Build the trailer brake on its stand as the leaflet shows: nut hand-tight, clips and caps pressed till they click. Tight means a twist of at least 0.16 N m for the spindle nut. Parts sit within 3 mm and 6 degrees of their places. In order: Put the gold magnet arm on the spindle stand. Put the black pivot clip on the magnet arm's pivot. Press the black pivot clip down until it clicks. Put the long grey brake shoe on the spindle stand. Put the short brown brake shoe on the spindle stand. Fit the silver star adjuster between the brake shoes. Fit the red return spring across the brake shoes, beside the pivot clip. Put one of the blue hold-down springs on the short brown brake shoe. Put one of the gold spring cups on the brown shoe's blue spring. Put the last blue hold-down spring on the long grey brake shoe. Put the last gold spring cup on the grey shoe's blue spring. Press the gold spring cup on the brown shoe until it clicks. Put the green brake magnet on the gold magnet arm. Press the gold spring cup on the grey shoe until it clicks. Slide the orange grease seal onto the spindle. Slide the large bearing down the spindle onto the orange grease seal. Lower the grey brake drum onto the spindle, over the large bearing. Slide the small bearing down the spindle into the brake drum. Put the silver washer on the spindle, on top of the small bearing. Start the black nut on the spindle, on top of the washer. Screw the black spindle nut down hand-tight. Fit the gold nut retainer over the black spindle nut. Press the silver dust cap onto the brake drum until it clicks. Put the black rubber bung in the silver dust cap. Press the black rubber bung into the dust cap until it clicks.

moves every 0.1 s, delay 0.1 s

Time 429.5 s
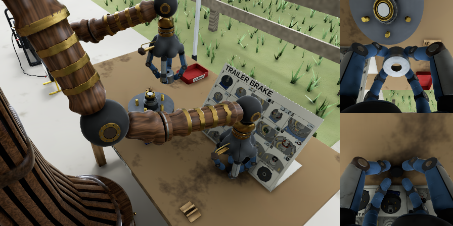C541 R557693394500600500516500599044t500468679i531500679m500532679r469500679e462601356 L495645471501600501401501516051t500536678i536500678m500465679r465500678e395600476

L472501466
L474501470
L478501475i471499485m500533482r532500483
L484501483
L489501489
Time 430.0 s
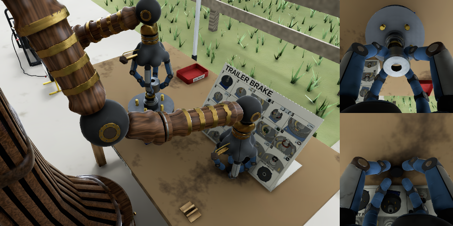C541 R557693394500600500516500599044t500468679i531500679m500532679r469500679e462601356 L482645455501600501401501516051t500536678i536500678m500465679r465500678e384604470

L495500495
hold
hold
L498501500
L498504499
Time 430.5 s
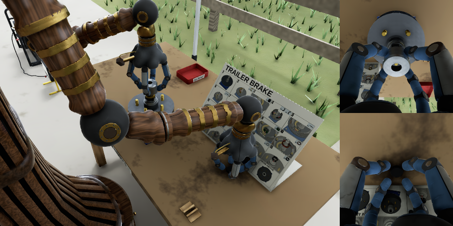C541 R557693394500600500516500599044t500468679i531500679m500532679r469500679e462601356 L480645454500600500401500516051t500536678i536500678m500465679r465500678e382605469

L498505499499500501500
L499506499
L499505500
L499505500
L499506500
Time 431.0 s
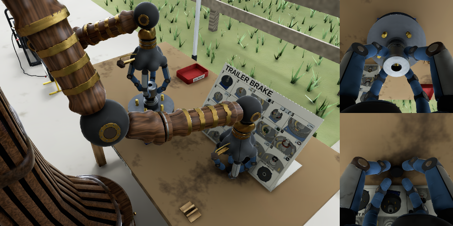C541 R557693394500600500516500599044t500468679i531500679m500532679r469500679e462601356 L480647453499600500401499516051t500536678i536500678m500465679r465500678e382605469

L498506500
L498506500
L499506501
L499506501
L499506500
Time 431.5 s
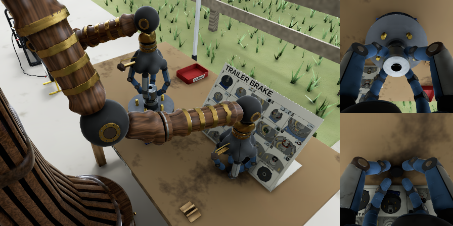C541 R557693394500600500516500599044t500468679i531500679m500532679r469500679e462601356 L480650453499600500401499516051t500536678i536500678m500465679r465500678e381605469

L499505500
L498505500
L498504500
hold
L499501500
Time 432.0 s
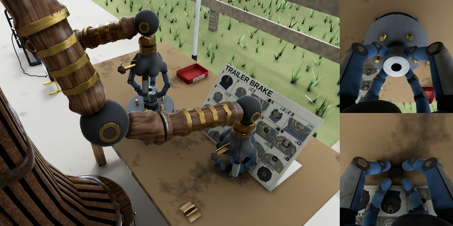C541 R557693394500600500516500599044t500468679i531500679m500532679r469500679e462601356 L480653453499600500401499516051t500536678i536500678m500465679r465500678e380605469

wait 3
Lt501477489i471499486m500533483r532499483
L499501501501500499500
L499502501
L499502500
L499502500
L499503500
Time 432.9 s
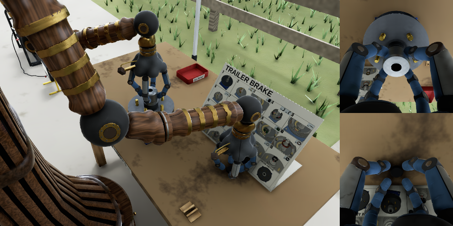C541 R557693394500600500516500599044t500468679i531500679m500532679r469500679e462601356 L480654453500600500401500516051t500536678i536500678m501465679r465499678e380605469

hold
L498502500
L499502500
L499503500
hold
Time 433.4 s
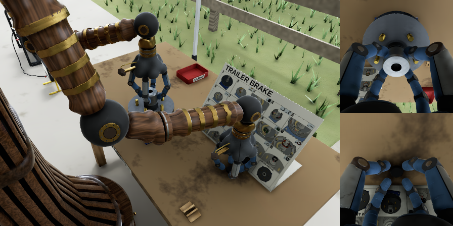C541 R557693394500600500516500599044t500468679i531500679m500532679r469500679e462601356 L480655453500600500401500516051t500536678i536500678m501465679r465499678e379605469

L498502500
L498503500
L498503500
L499503500
L499503500
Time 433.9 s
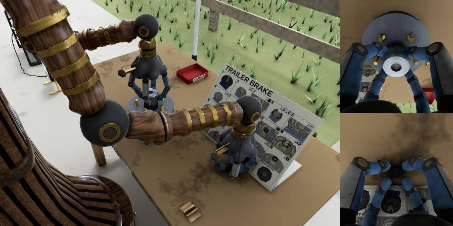C541 R557693394500600500516500599044t500468679i531500679m500532679r469500679e462601356 L480656453500600500401500516051t500536678i536500678m501465679r465499678e379605469

L498503500
hold
L499500500
hold
hold
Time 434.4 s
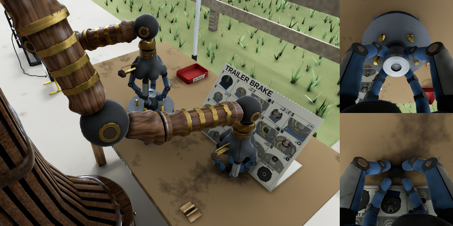C541 R557693394500600500516500599044t500468679i531500679m500532679r469500679e462601356 L480656453500600500401500516051t500536678i536500678m501465679r465499678e379605469

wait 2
Lt501477488i471498486m499533482
hold
L498501500
L498502500
L498503500
hold
L498504500t501478489
hold
L498505500
L498506500
L498507500
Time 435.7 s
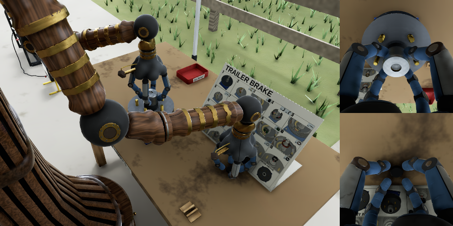C541 R557693394500600500516500599044t500468679i531500679m500532679r469500679e462601356 L480657453501600500401500516051t500535678i536499678m501465679r465499678e379605469

hold
L498507500
L498508500
hold
L498509500t500478490i470500485r532501484
L498510500
hold
L498511500
hold
L499501500
hold
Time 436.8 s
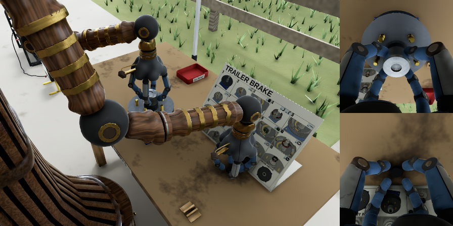C541 R557693393500600500516500599044t500468679i531500679m500532679r469500679e462601356 L480657453500600500401500516051t500536678i536500678m501465678r465499678e379605469

hold
L498501500
hold
hold
L498501500
hold
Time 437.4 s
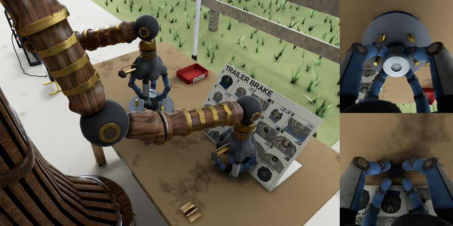C541 R557693394500600500516500599044t500468679i531500679m500532679r469500679e462601356 L480657453500600501401500516051t500536678i536500678m500465678r465499678e379605469

L498500500
hold
L498499500
hold
hold
L498500500
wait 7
Lt500484493i479500490m500524489r524501489
Lt500495499i493500498m500507498r507500498
Lt500501500i501500500m500499500r499500500
L499501500t500501500i501500500r499500500
Lt500502499i501500499m500499499r499500499
Lt500502499i502500499m500499499r498500499
Lt500506500i506500500m500493500r493500500
Lt500511500i513500501m500486500r487501500
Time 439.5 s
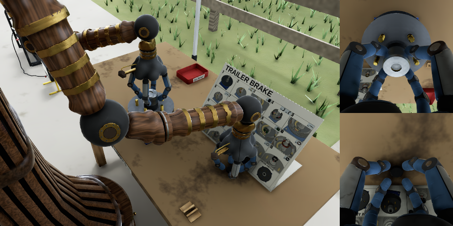C541 R557693394500600500516500599044t500468679i531500679m500532679r469500679e462601356 L480657453500600500401500516058t500539678i539500678m500462679r462499678e379605469

Lt500514500i515500501m500484500r484501500
Lt500510500i510500500r489501500
Li505500500m500495500
hold
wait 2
L498499500
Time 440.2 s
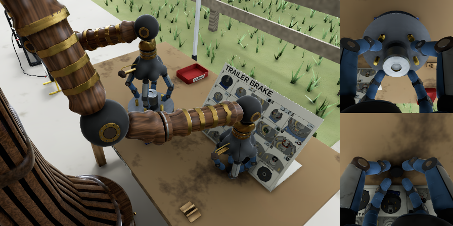C541 R557693394500600500516500599044t500468679i531500679m500532679r469500679e462601356 L480657453500600500401500516089t500554679i554500679m500445679r446500679e379605469

L498494500
L498488500
L498480501
L496476504
L491477510
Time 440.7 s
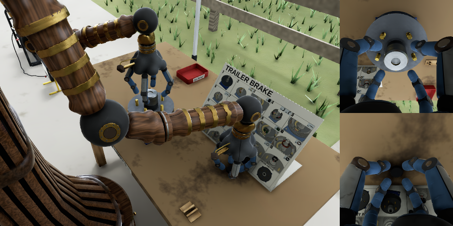C541 R557693394500600500516500599044t500468679i531500679m500532679r469500679e462601356 L480650454501600500401500516089t500554679i554500679m500445679r446500679e380605469

L485483517
L478492524
L473500530
L471504533
L470506535
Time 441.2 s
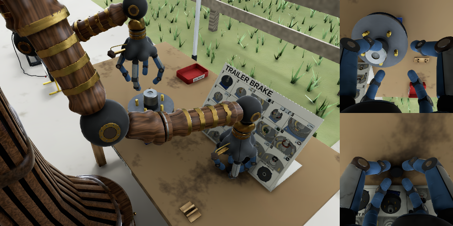C541 R557693394500600500516500599044t500468679i531500679m500532679r469500679e462601356 L470644466501600500401501516089t500554679i554500679m500445679r446500679e372606469

L471507535
L471507535
L471506536
L470505536
L470504535
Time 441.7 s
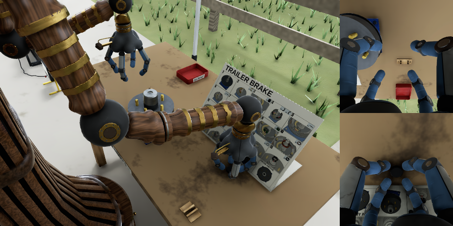C541 R557693394500600500516500599044t500468679i531500679m500532679r469500679e462601356 L455647486501600500401501516089t500554679i554500679m500445679r446500679e358607466

L471505535
L471505535
L472505533
L474505530
L478504525
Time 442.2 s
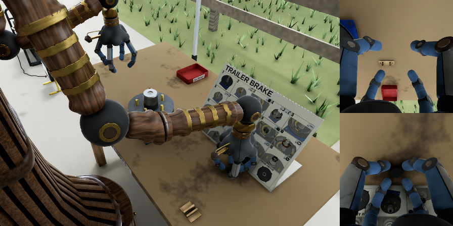C541 R557693394500600500516500599044t500468679i531500679m500532679r469500679e462601356 L440649505501600500401501516089t500554679i554500679m500445679r446500679e350607463

L484502518
L490501510
L495501505
L498501501
hold
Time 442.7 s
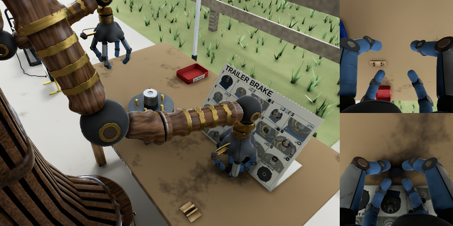C541 R557693394500600500516500599044t500468679i531500679m500532679r469500679e462601356 L434650513500600500401500516089t500554679i554500679m500445679r446500679e347607462

hold
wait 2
R499501500
R499502500
R499503500
R498503500
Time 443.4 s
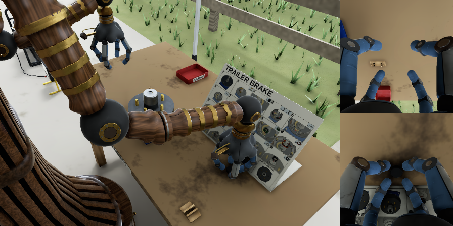C541 R557694394500600500516500599044t500468679i531500679m500532679r469500679e462601356 L434650513500600500401500516089t500554679i554500679m500445679r446500679e347607462

R498502500
R499502500
R499502500
R499502500
R499502500
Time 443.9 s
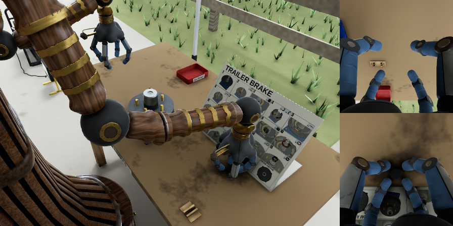C541 R557695394500600500516500599044t500468679i531500679m500532679r469500679e462601356 L434650513500600500401500516089t500554679i554500679m500445679r446500679e347607462

R499500500
Rm499499500
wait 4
Rt500502500i498500500m500498500r502500500
R499500499t500506500i495500500m500495500r505500500
Rm500494500
Rt500506500i495500500m500494500r505500500
